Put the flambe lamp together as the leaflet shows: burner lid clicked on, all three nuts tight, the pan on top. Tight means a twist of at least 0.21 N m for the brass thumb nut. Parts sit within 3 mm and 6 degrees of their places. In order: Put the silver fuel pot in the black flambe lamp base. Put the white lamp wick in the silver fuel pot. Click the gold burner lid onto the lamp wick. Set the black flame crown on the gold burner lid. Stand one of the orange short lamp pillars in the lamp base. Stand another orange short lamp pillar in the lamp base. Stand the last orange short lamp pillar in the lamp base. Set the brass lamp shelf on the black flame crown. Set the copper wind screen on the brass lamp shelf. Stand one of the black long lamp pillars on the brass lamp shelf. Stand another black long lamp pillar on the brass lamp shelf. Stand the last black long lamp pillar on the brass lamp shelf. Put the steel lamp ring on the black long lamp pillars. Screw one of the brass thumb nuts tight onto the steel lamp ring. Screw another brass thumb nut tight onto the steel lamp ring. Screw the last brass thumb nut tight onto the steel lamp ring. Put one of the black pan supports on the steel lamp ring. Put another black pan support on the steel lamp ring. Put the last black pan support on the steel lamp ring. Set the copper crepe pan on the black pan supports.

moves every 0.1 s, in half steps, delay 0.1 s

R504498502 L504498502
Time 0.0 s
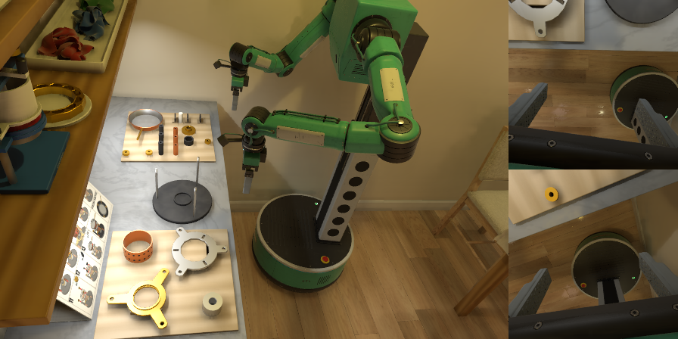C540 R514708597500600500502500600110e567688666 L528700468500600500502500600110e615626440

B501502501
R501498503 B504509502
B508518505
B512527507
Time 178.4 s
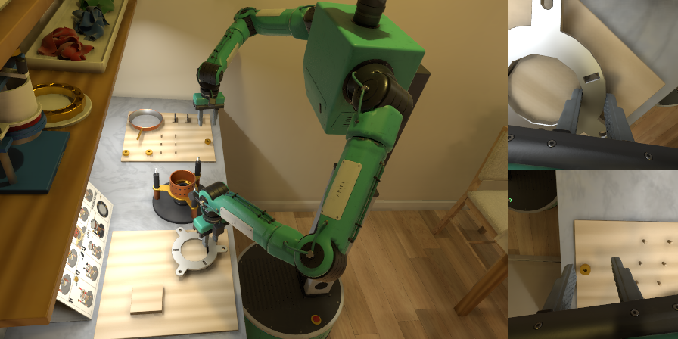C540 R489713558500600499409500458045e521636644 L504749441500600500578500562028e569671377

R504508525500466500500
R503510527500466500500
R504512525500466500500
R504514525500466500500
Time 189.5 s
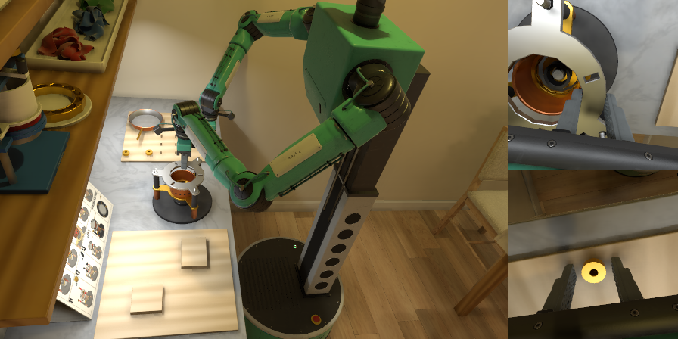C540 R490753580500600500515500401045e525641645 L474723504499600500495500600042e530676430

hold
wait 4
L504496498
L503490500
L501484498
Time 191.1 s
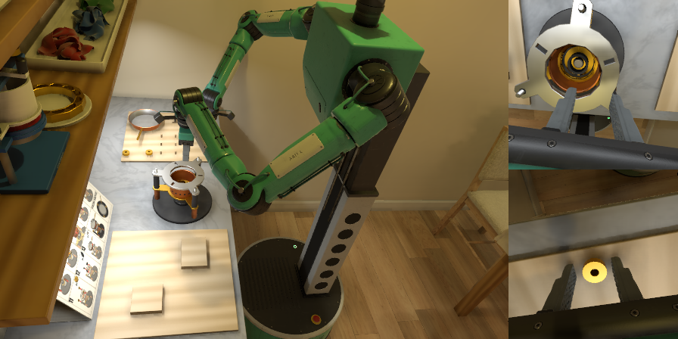C540 R490753580501600500515500401045e525641645 L478706491499600500495500600042e530670415

L536502415
L533502418
L533502415500502500500
L535502409
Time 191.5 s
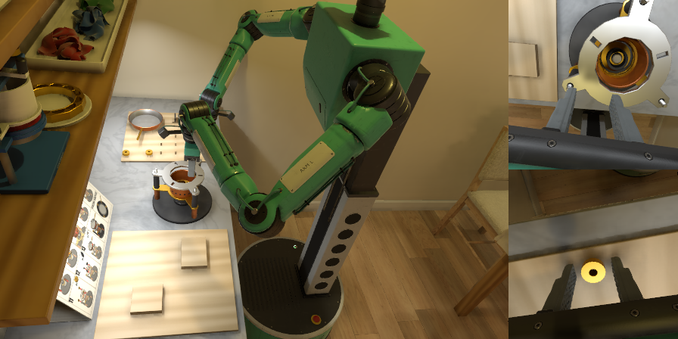C540 R490753580501600500515500401045e525641645 L485707472499600500495500600042e539670398

L535500406
L533502408498502499500
L532502409498504499500
L531500414
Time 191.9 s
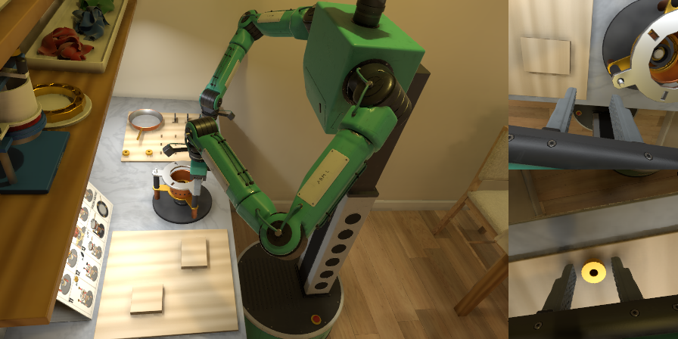C540 R490753580500600500515500401045e525641645 L492707452499600499497501600042e552666382

L533500415500502500500e556466434
R501498498500500500495 L534500411500502500500
L535502409500502500500
R501498498500500500495 L533502412501504498500
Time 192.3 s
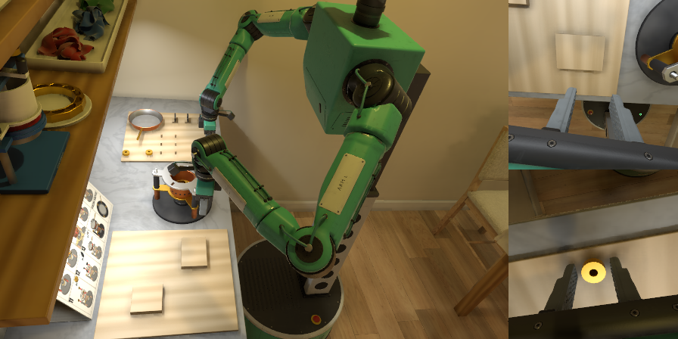C540 R490753579501600500515500401040e525641645 L499707433499600500499500600042e566658367

L531502414
R502498501500500500495 L531502414500502500500
L531502414
R503498500500500500495 L530500415500502500500
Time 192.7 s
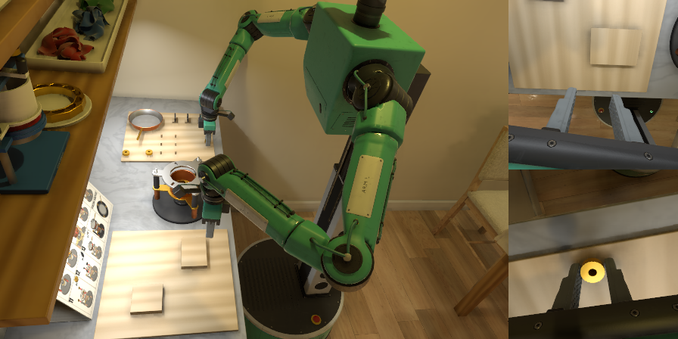C540 R490753580501600500515500401030e525641645 L505708416499600500500500600042e580648357

L528500419
R502500501502500501495 L526500425498502499500
L522498439
R502498501500500500495 L516498455
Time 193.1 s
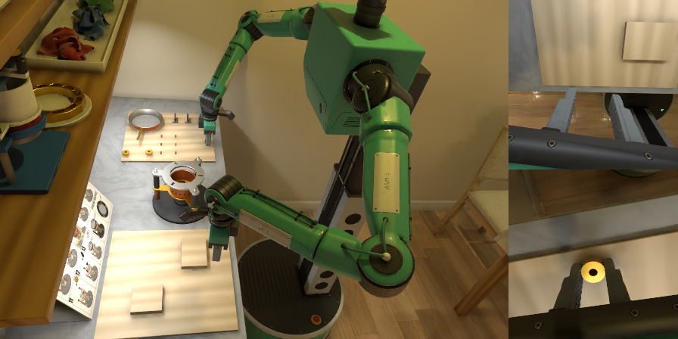C540 R490753579500600500515500401027e525641644 L511708397500600500502500600042e591638352

L511498471
L507498483
L506498492
hold
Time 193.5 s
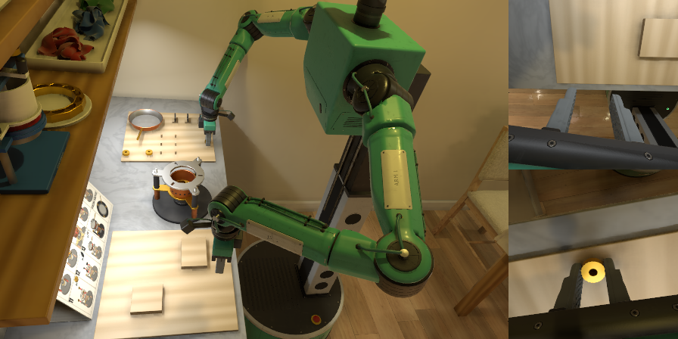C540 R490753579501600500515500401027e525641645 L512708393500600500502500600042e593635350

hold
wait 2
R503492500
R503484500
R502472501
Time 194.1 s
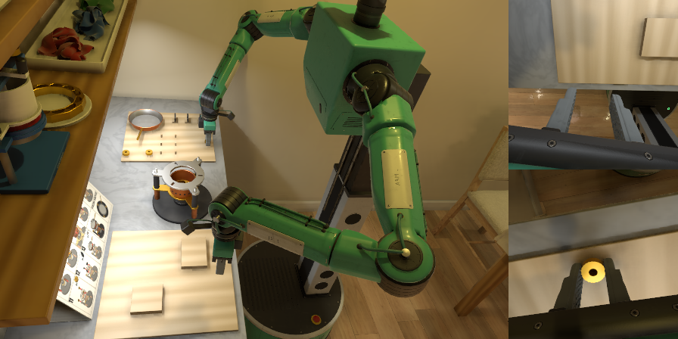C540 R490752579501600500515500401027e525641645 L513708393500600500502500600042e593635350

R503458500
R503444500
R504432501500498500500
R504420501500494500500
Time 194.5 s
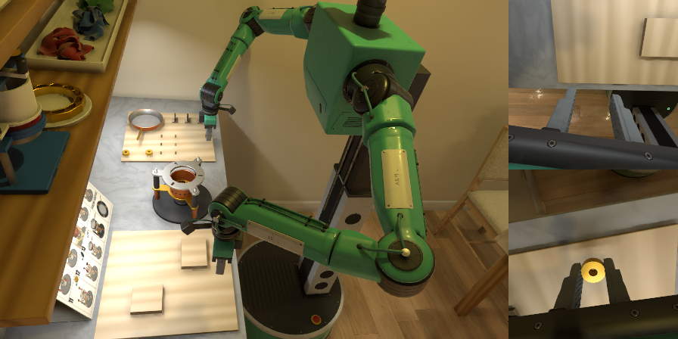C540 R490742579500600500515500401027e527635649 L513708393500600500502500600042e593635350

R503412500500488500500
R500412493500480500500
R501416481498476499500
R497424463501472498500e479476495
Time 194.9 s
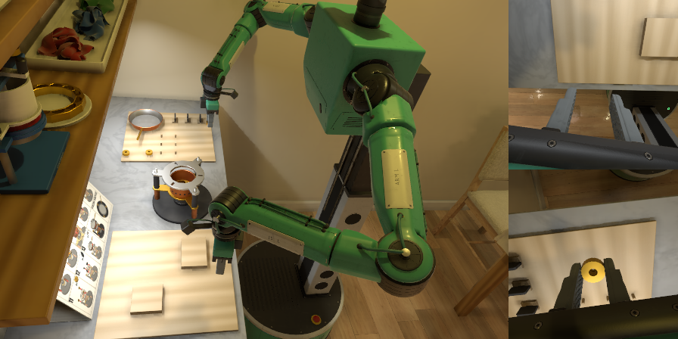C540 R490721577500600500529500404027e529627653 L513708393500600500502500600042e593635350

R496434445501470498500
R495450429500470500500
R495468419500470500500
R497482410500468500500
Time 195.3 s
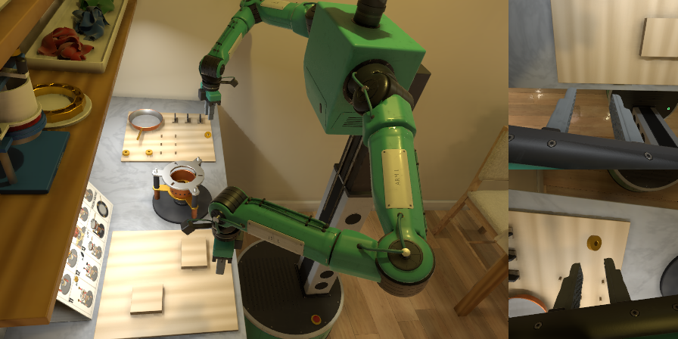C540 R489710565500600500547500412023e520627646 L512708393500600500502500600042e593635350

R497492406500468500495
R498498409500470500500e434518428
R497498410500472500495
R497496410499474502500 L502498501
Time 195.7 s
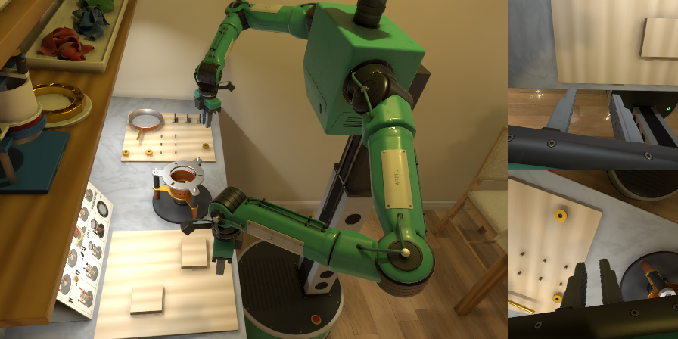C540 R488709545500600501567500425012e505631630 L512708393500600500502500600042e593635350

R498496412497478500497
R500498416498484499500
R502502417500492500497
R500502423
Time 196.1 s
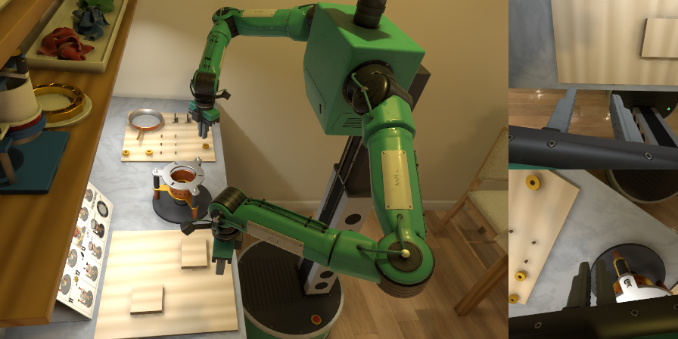C540 R487709523501600501577500436000e495635613 L512708393500600500502500600042e593635350

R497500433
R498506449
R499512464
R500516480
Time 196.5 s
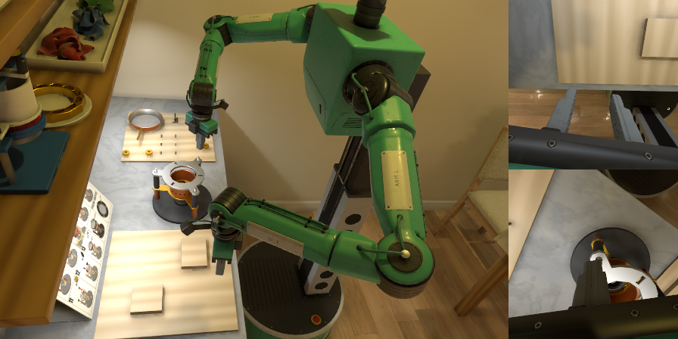C540 R486711511501600501577500436000e491638602 L512708392500600500502500600042e593635350

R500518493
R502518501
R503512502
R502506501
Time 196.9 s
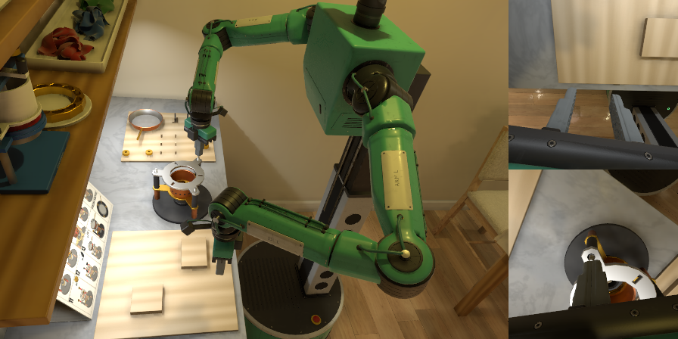C540 R486714509501600501577500436000e492640600 L512708393500600500502500600042e593635350

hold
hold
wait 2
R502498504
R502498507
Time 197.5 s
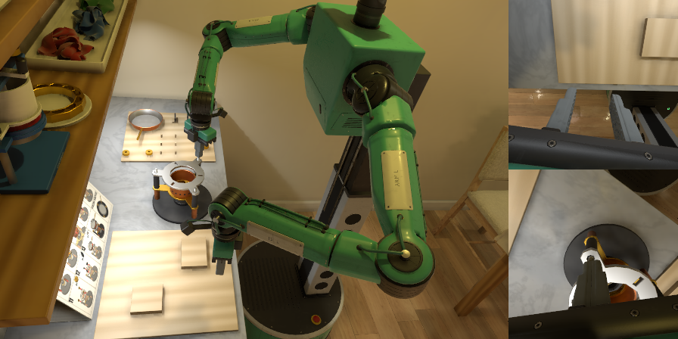C540 R486715509500600500577500436000e492640600 L512708393500600500502500600042e593635350

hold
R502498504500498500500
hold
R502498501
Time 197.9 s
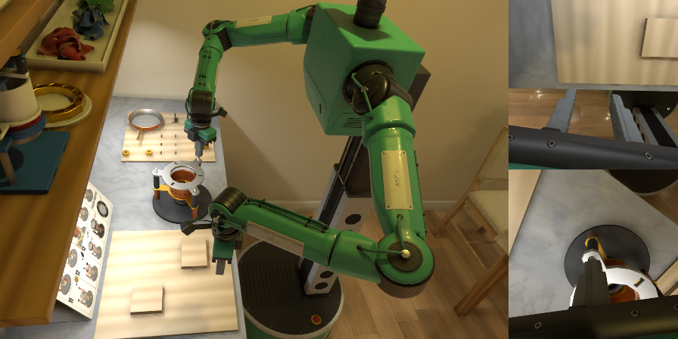C540 R486715510501600501578500437000e492640601 L512708393500600500502500600042e593635350

hold
R501498508
R501496518500502500540
R502496531500504500540
R502496544499506502537
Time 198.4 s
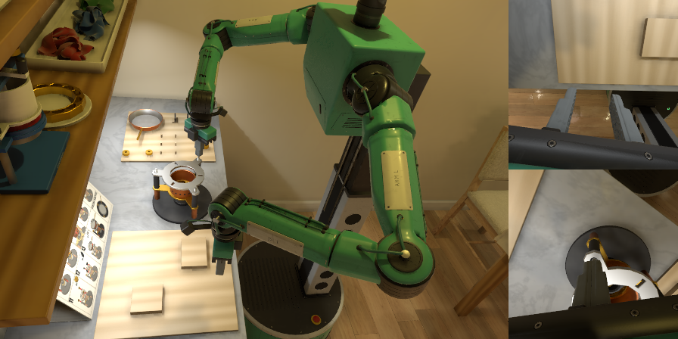C540 R486714512501600501577500436018e493640604 L512708392500600500502500600042e593635350

R504498558499508502500
R506500569500510500500
R506504579501512498500
R504508585500514500500e535484571
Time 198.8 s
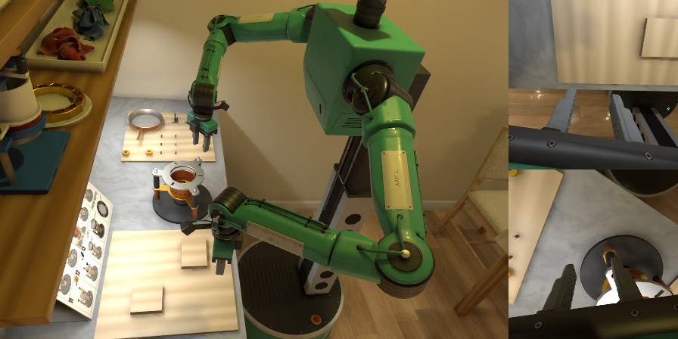C540 R486714525500600500573500431044e498638617 L512708393500600500502500600042e593635350

R503514590500516500500
R502518591500516500500
R504522592500516500500
R504524592500516500500
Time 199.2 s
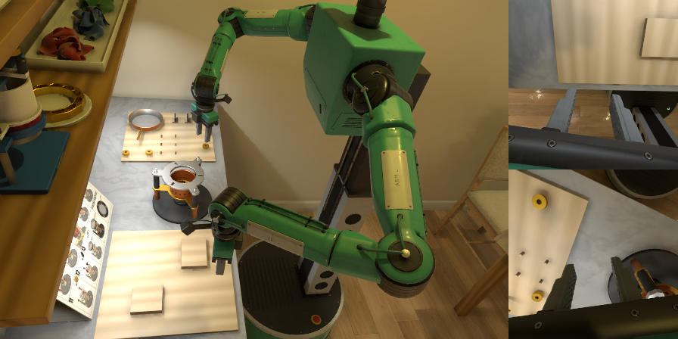C540 R487719547500600500563500422044e508635633 L512708393500600500502500600042e593635350

R506530586500516500500
R508534580500516500500
R505544571500512500500
R502556561500510500500
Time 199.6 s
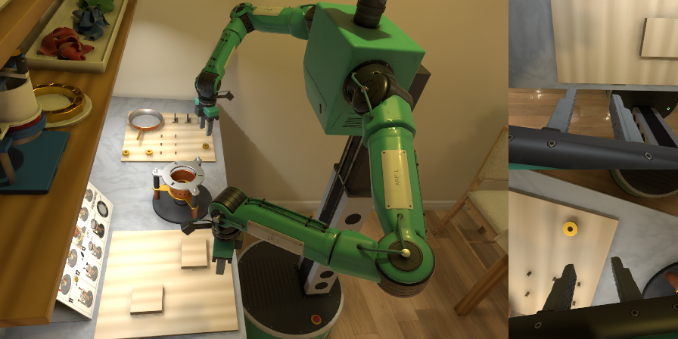C540 R488725563500600500554500416044e519633643 L512708393500600500502500600042e593635350

R502562544
R503560527
R503552512
R504542505e491514486
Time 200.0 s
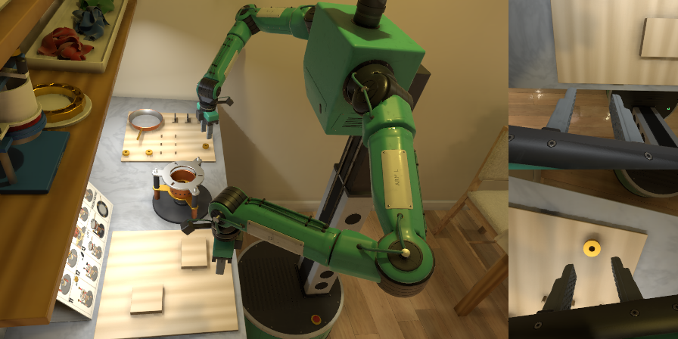C540 R488740571501600500551500414044e521637644 L512708393500600500502500600042e593635350

R502530501
R502522501
R503518500
R502514501
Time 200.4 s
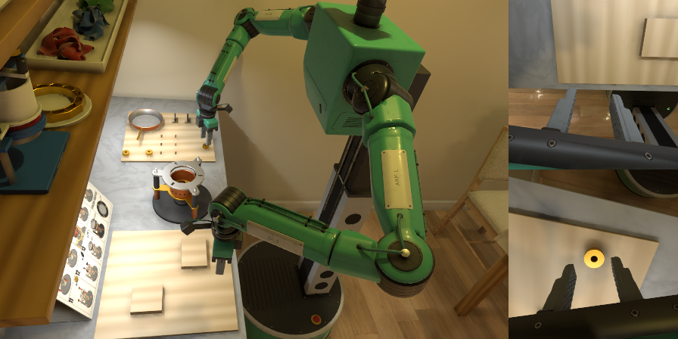C540 R488745571501600500551500414044e520639642 L512708393500600500502500600042e593635350

hold
hold
hold
hold
hold
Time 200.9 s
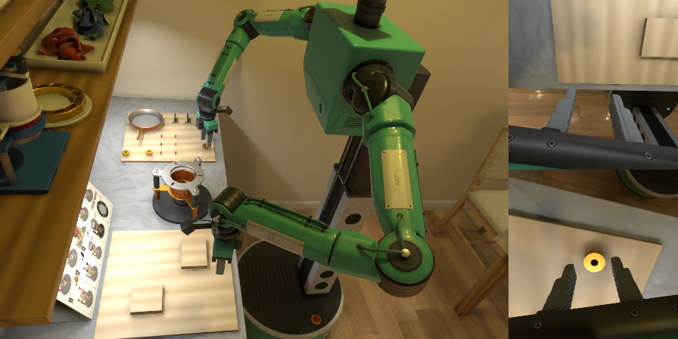C540 R488747571500600500551500414044e520640642 L512708393500600500502500600042e593635350

R501500498
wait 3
R503500500
R503502500
R503504502
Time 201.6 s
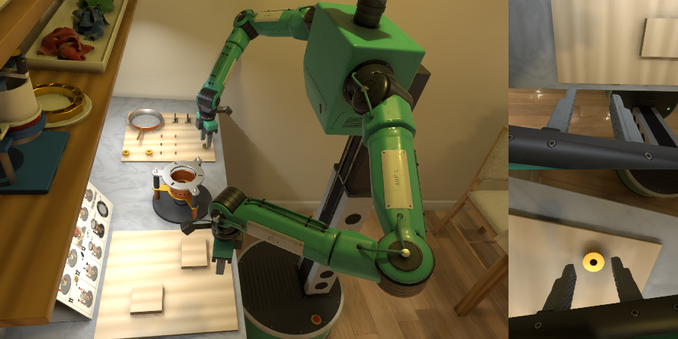C540 R488747571500600500551500414044e520640641 L512708393500600500502500600042e593635350

R503506502
R504510501
R503512500
R502514501
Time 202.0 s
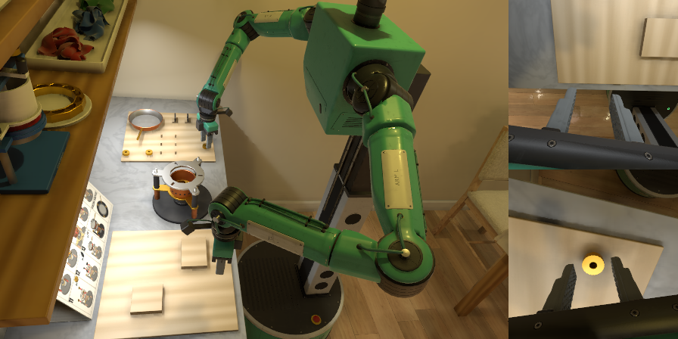C540 R488749571500600500551500414044e520641641 L512708393500600500502500600042e593635350

R502514501
R502510501
R502508501
R502506501
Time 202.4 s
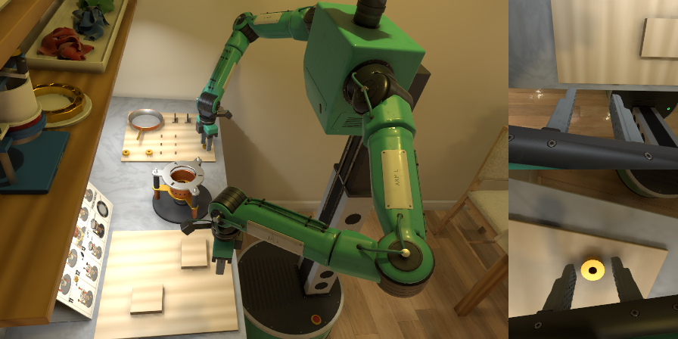C540 R488752571500600500551500414044e520643640 L512708393500600500502500600042e593635350

hold
R503500500
R503500500500500500460
R503498500500500500460
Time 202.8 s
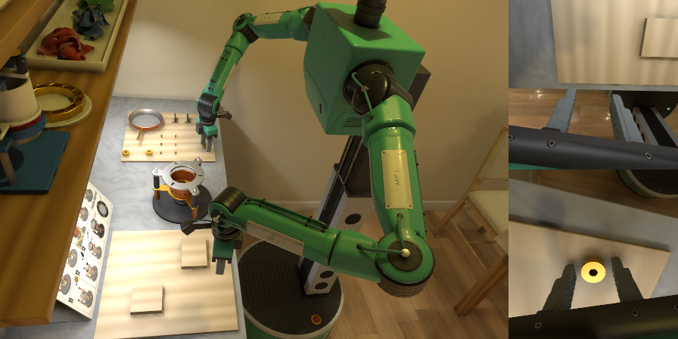C540 R488753571500600500551500414044e520643639 L512708393500600500502500600042e593635350

R502498501500500500466
hold
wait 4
R502496501
R503492500
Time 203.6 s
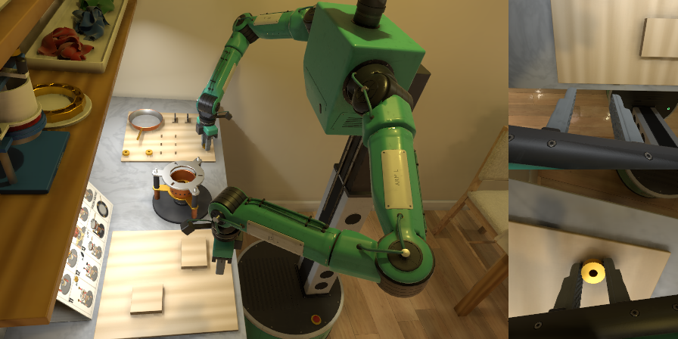C540 R488753571501600500551500414027e520643639 L512708393500600500502500600042e593635350

R503486500
R503482502
R502482504
R503482502
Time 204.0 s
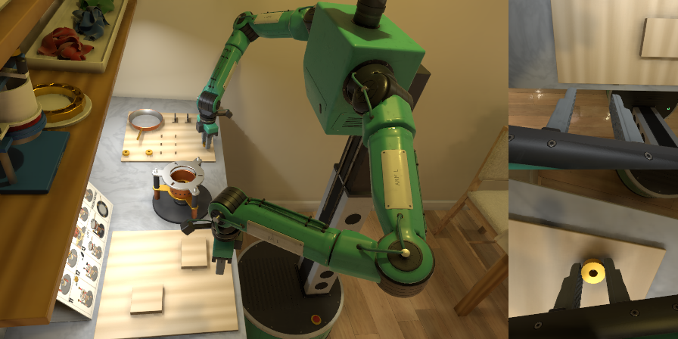C540 R488750571500600500551500414027e520642641 L512708393500600500502500600042e593635350

R502484501
R502490501
R500494500
hold
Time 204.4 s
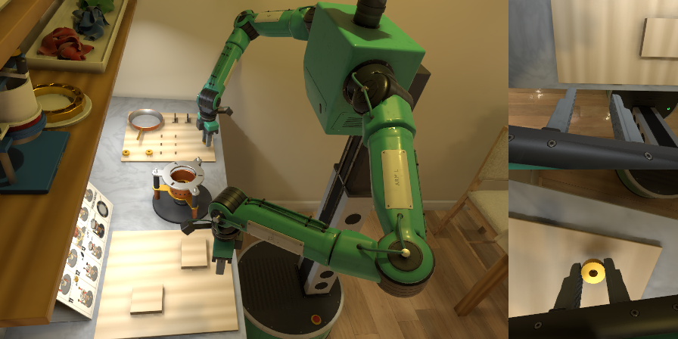C540 R488747571501600500551500414027e520640641 L512708393500600500502500600042e593635350

hold
hold
R503494500
R504488498
R502480497
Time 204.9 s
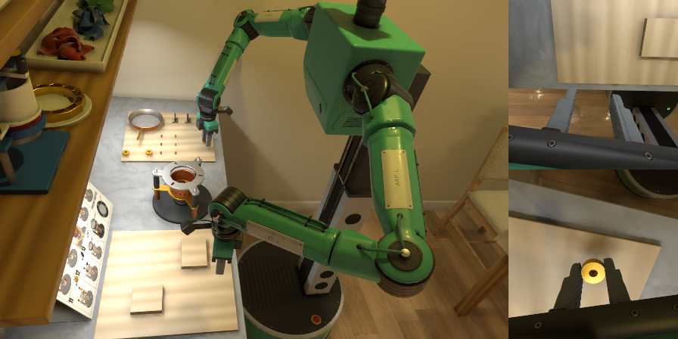C540 R489746571501600500551500414027e520640642 L512708393500600500502500600042e593635350

R501472496
R501462496500496500500
R502452494500492500500
R502442491500488500500
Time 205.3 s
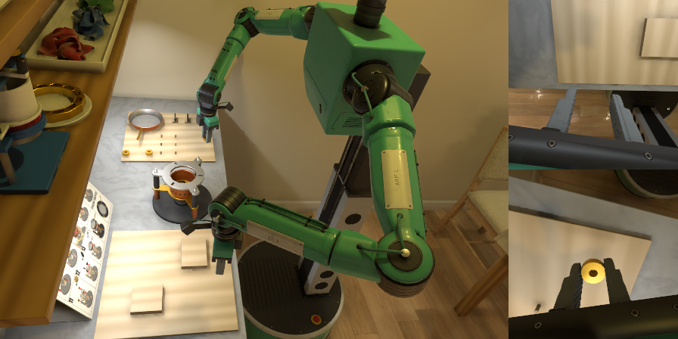C540 R488738569500600500554500416027e521637643 L512708393500600500502500600042e593635350

R502436484500484500500
R499434477500482500500
R501436468501482498500
R499444457500480500500
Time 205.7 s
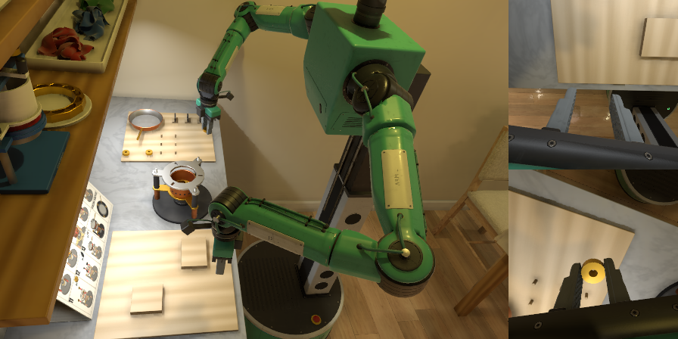C540 R488724564500600500564500424027e519632644 L513708393500600500502500600042e593635350

R496454448500478500500
R497464440500476500500
R498472436500478500500e453498453
R499476434500478500500
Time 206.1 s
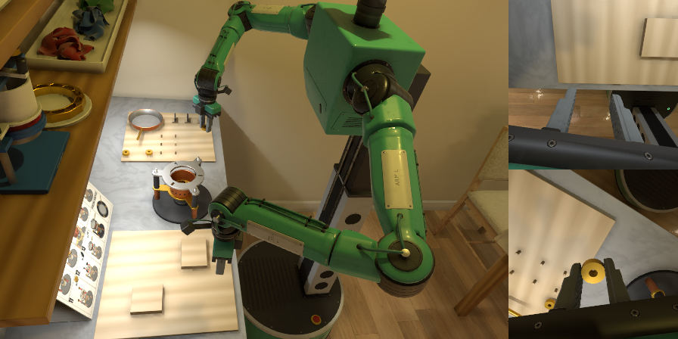C540 R487716552500600500577500436027e511631636 L512708393500600500502500600042e593635350

R497478433500478500500
R498482432500478500500
R498484432500480500500
R498488432500480500500
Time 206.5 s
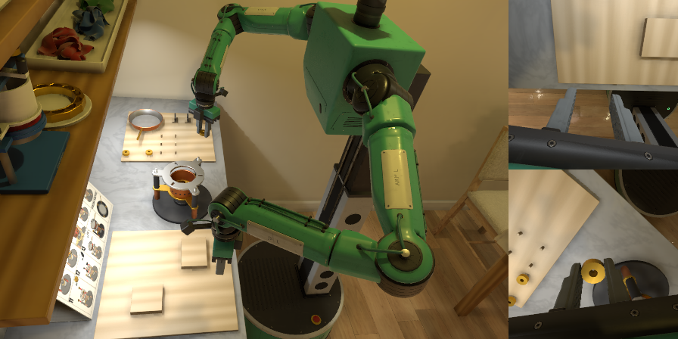C540 R486713536500600501586500449027e501632624 L512708393500600500502500600042e593635350

R500492430497482500500
R502494434497486500500
R501494438500488500500
R500498446
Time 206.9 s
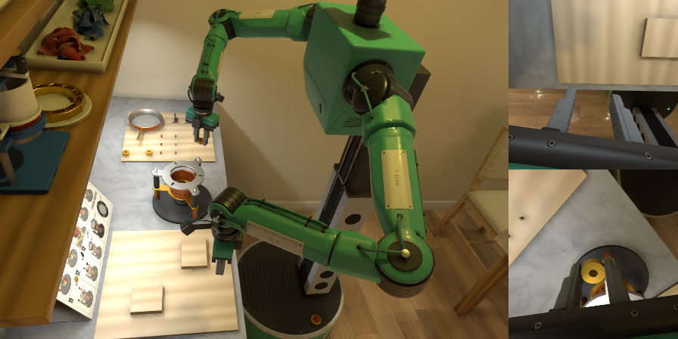C540 R486711521501600501591500460027e494634611 L512708393500600500502500600042e593635350

R501500451
R500504463
R500506473499500502500
R500506483
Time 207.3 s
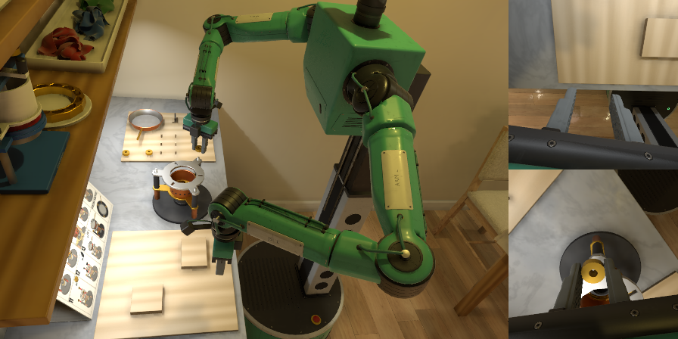C540 R485713511500600501592500460027e491637603 L512708392500600500502500600042e593635350

R502506487
R503508492
R502508497
hold
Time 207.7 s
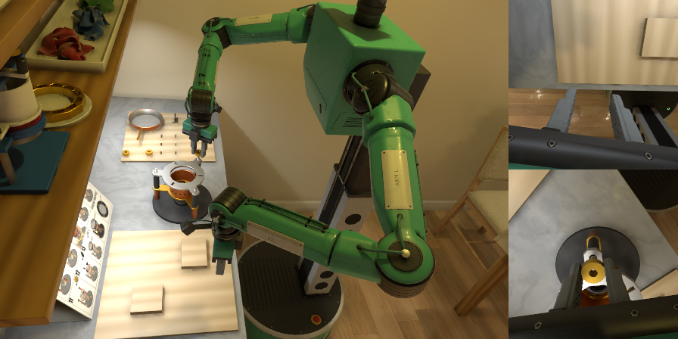C540 R485714510500600500592500460027e491638600 L512708393500600500502500600042e593635350

hold
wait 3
R502500504
hold
hold
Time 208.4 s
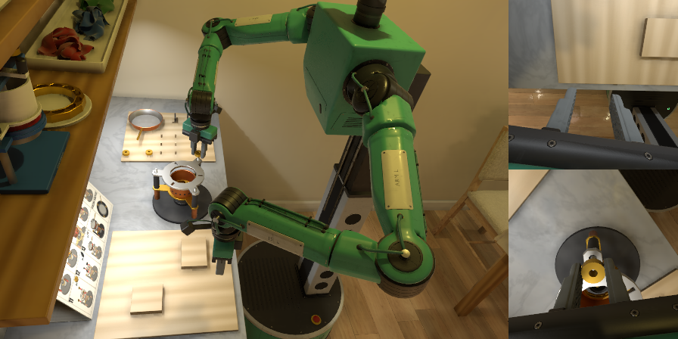C540 R485715510500600500592500460027e491638600 L512708393500600500502500600042e593635350

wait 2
R503500502
R503504502
R502506504
R502506504
R502506501
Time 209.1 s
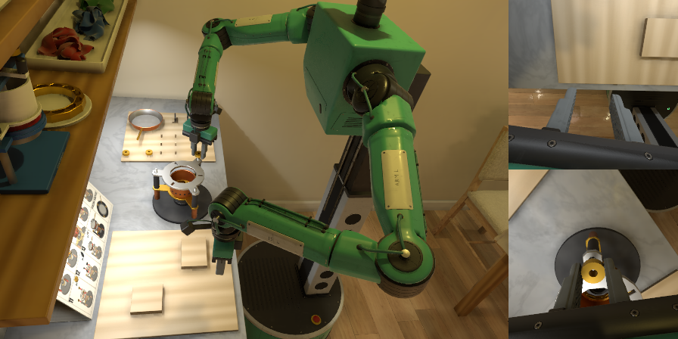C540 R486716510500600500592500460027e491639600 L512708393500600500502500600042e593635350

R502506501
R502504501
R500502503
R502502504
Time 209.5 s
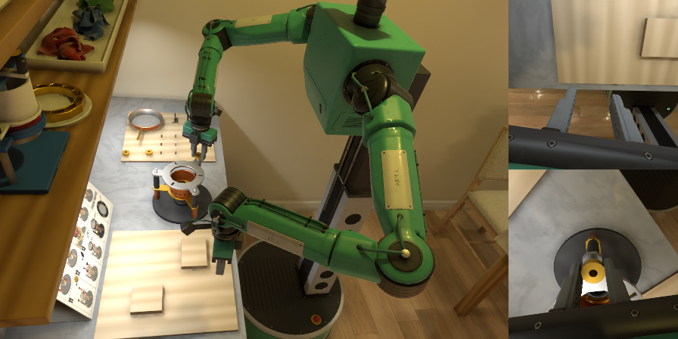C540 R486718510500600500592500460027e491640600 L512708393500600500502500600042e593635350

R502500504
hold
hold
R502500501
R500502503
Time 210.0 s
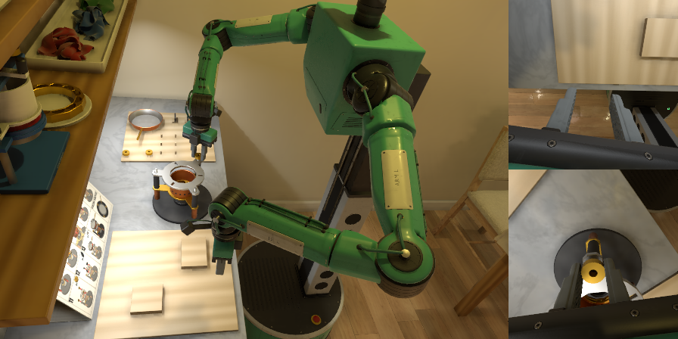C540 R486718510500600500592500460027e492640600 L512708393500600500502500600042e593635350

R502502504
R502502504
R502502504
R500502503
